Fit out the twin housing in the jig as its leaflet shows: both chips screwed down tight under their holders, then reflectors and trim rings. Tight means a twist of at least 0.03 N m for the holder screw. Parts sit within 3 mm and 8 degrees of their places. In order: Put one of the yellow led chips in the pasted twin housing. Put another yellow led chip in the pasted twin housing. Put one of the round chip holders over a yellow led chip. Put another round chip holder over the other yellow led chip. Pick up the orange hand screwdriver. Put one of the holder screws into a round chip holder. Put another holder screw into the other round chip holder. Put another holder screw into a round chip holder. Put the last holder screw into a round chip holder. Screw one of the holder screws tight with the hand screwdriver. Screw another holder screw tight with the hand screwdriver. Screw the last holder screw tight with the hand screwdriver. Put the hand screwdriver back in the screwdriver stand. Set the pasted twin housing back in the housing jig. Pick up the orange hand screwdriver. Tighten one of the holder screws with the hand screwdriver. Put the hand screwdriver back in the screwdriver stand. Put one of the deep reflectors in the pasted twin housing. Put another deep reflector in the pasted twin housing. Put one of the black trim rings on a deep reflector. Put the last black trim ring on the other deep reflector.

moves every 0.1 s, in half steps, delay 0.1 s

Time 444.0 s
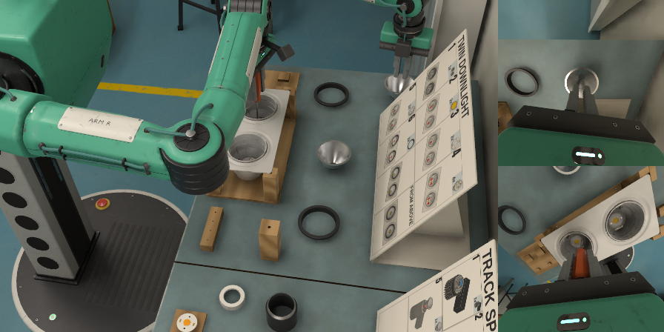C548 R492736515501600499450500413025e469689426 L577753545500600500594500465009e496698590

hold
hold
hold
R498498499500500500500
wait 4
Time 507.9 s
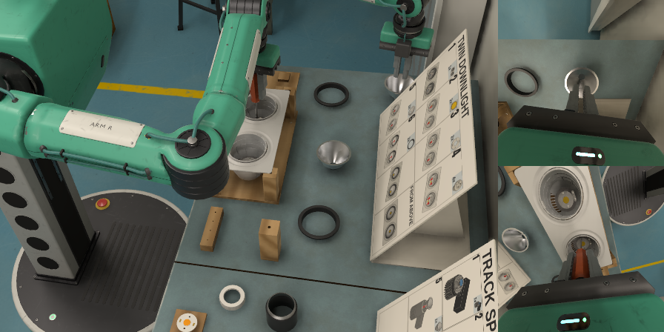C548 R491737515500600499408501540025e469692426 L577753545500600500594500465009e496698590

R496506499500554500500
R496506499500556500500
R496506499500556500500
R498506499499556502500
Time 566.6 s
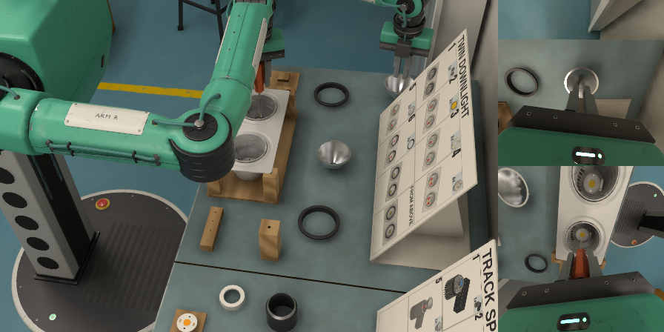C548 R494736522499600498401499485025e471691434 L577753545500600500594500465009e496698590

R498502499502518501500
R497502501502518501500
R495502502501516498500
R496502500503516499500
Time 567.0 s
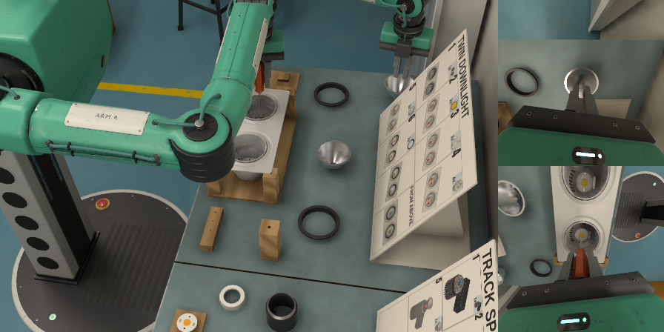C548 R494736522499600498400499498025e471691434 L577753545500600500594500465009e496698590

R497502501502518501500
R497502501502518501500
R498502499502516501500
R498502499502516501500
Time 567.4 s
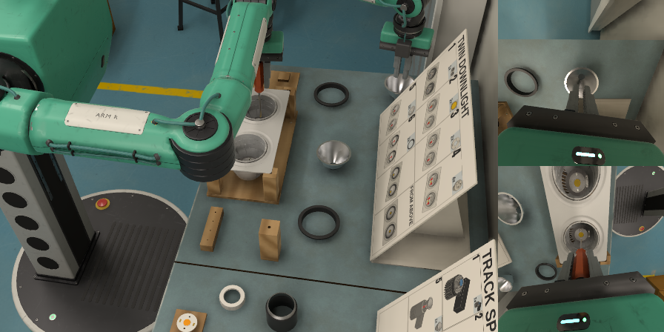C548 R493736522499600497400500510025e471691435 L577753545500600500594500465009e496698590

R498502499502518501500
R498502499502518501500
R498502499502518501500
R498502499502516501500
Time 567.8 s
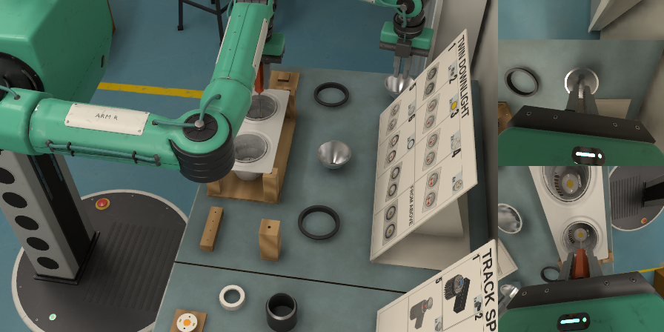C548 R494736522498600498402499522025e471691434 L577753545500600500594500465009e496698590

R496502499503516499500
R496502500501518498500
R497502501500518500500
R498502499502516501500
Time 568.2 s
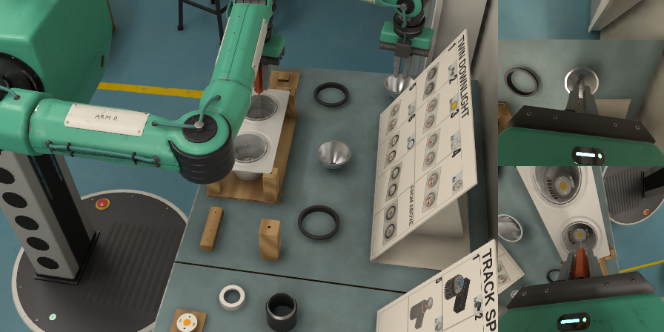C548 R493736522499600498406500534025e471692434 L577753545500600500594500465009e496698590

R497502501502516501500
R497502501502518501500
R497502503500518500500
R498502499502516501500
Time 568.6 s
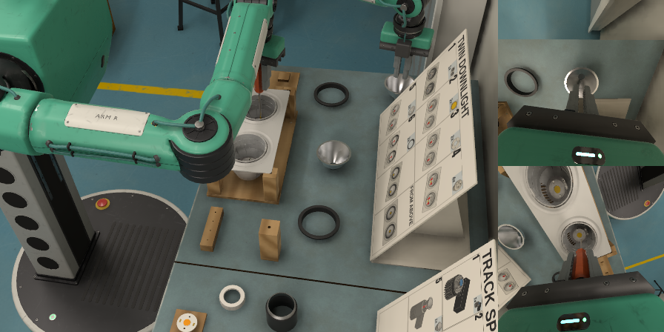C548 R493736522498600498411499545025e471692434 L577753545500600500594500465009e496698590

R498502499502516501500
R500502500502518501500
R500502500502518501500
R498502499503516499500
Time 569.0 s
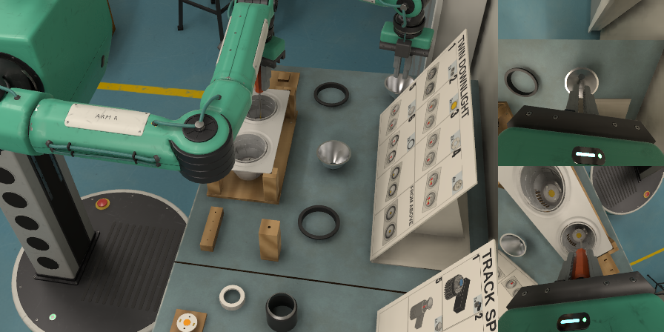C548 R494736522497600498417499555025e471692434 L577753545500600500594500465009e496698590

R498502499503516499500
R497502501501518498500
R499502502500518500500
R498502499503516499500
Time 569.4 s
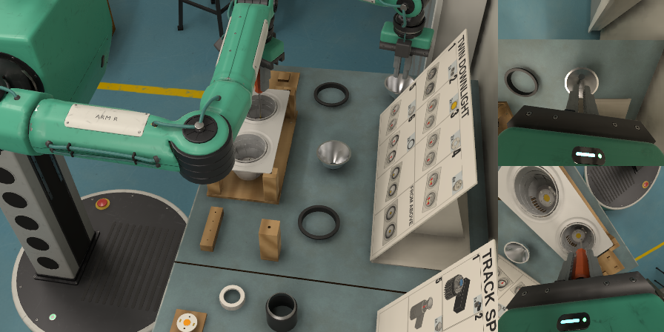C548 R493736522498600498424499565025e471692434 L577753545500600500594500465009e496698590

R498502499503518499500
R498502499503518499500
R499502502500516500500
R499502502500516500500
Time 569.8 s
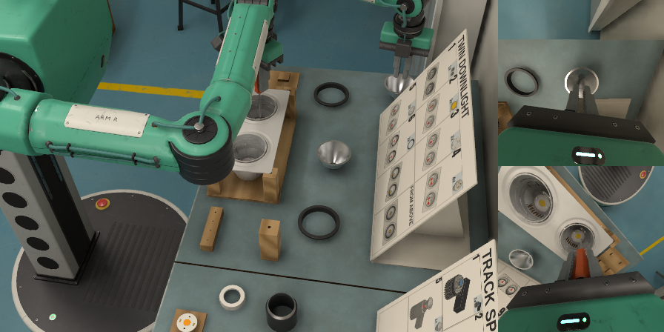C548 R493736522497600499433499574025e471692434 L577753545500600500594500465009e496698590

R497502501501518498500
R498502499503518499500
R498502499503518499500
R500502500502518501500
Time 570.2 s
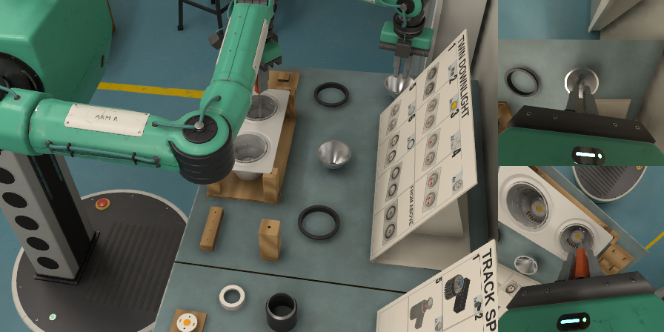C548 R493736522497600499442499582025e471692434 L577753545500600500594500465009e496698590

R500502500502516501500
R497502501501516498500
R497502501501516498500
R498502499503518499500
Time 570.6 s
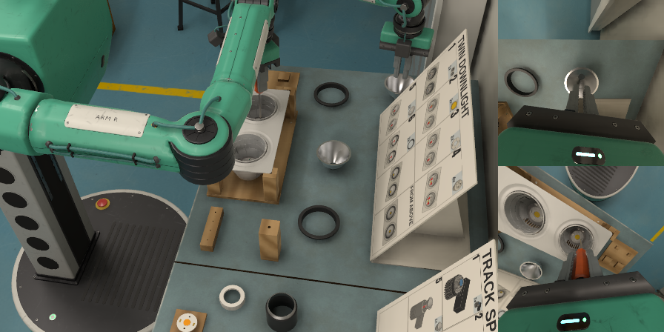C548 R493736522497600499452500588025e471692434 L577753545500600500594500465009e496698590

R498502499503518499500
R498502499503518499500
R499502502500516500500
R499502502500516500500
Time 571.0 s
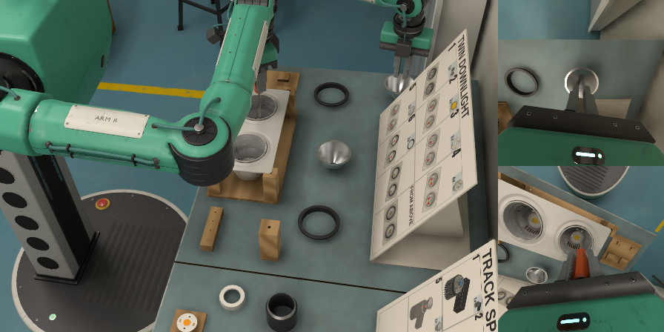C548 R493736522497600500464499593025e471692433 L577753545500600500594500465009e496698590

R497502501501516498500
R498500499503518499500
R498502499503518499500
R500502500502518501500
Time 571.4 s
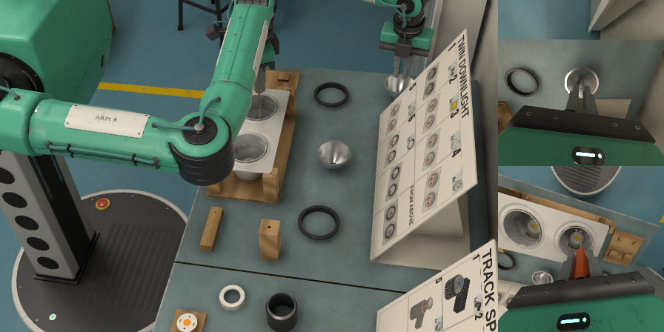C548 R493736522497600500475499597025e471692433 L577753545500600500594500465009e496698590

R501502503500516500500
R497502501501516498500
R499502502501516498500
R500502500503518499500
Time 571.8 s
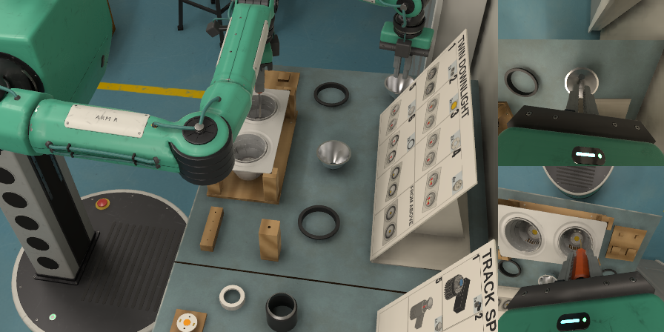C548 R493736522497600500487500599025e471692434 L577753545500600500594500465009e496698590

R498502499503518499500
R500500500503516499500
R497502501501516498500
R498502499501518498500
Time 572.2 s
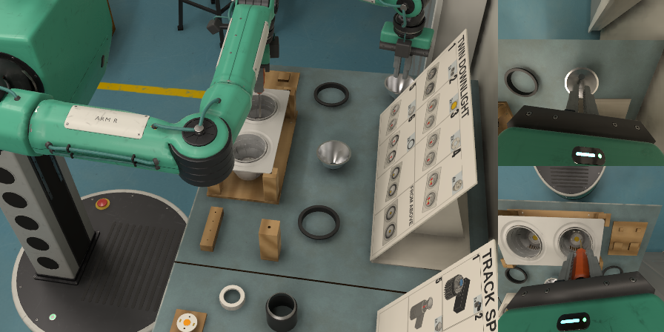C548 R493736522496600500499500600025e471693433 L577753545500600500594500465009e496698590

R498500499501518498500
R500500500500516500500
R500502500500516500500
R498502499501516498500
